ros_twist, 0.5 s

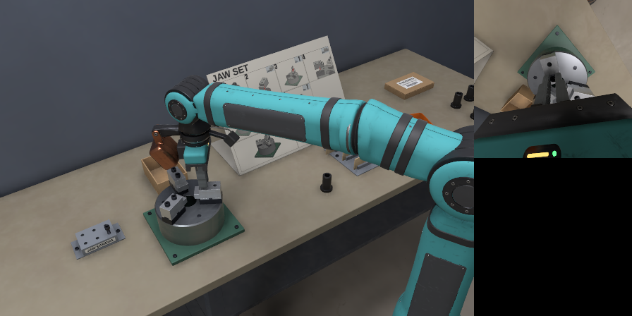R 579 90 149, -1 0 -100, -64 77 0, 11. Camera -68 611 858, 56 -55 -62, -74 -67 -7

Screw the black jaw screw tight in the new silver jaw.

twist: {linear: {x: 0.000, y: 0.000, z: -0.002}, angular: {x: -0.01, y: -0.01, z: -2.04}}
gripper: {position: 0.000}
